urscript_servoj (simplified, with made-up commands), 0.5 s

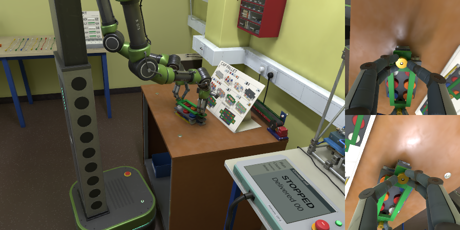R joints -4 3 75 27 -47 136, 514 -159 87, -3 -1 -100, -82 -57 3, 14, tips 0 -18 145, 12 13 146, -12 15 146. L joints -29 4 74 -28 -48 -133, 487 42 87, -3 1 -100, 100 9 -3, 14, tips 0 17 144, 12 -16 146, -12 -14 146. Torso joints 793. Base. Camera -277 -1238 826, 42 76 -50, 88 -47 4
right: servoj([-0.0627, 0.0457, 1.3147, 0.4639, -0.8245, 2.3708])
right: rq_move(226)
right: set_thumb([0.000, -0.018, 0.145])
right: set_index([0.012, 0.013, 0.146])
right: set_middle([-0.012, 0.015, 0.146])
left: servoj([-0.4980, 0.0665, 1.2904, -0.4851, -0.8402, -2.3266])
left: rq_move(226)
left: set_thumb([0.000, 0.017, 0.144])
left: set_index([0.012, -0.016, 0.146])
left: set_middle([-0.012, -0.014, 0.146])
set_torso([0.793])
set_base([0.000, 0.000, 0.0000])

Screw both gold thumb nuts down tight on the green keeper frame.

right: servoj([-0.0769, 0.0327, 1.3310, 0.3995, -0.7714, 2.4920])
right: rq_move(255)
right: set_thumb([0.000, 0.001, 0.137])
right: set_index([0.012, 0.000, 0.140])
right: set_middle([-0.012, -0.002, 0.139])
left: servoj([-0.4816, 0.0485, 1.3116, -0.4287, -0.7810, -2.4435])
left: rq_move(254)
left: set_thumb([0.000, -0.001, 0.137])
left: set_index([0.012, 0.000, 0.140])
left: set_middle([-0.012, -0.001, 0.140])
set_base([0.000, 0.000, 0.0002])
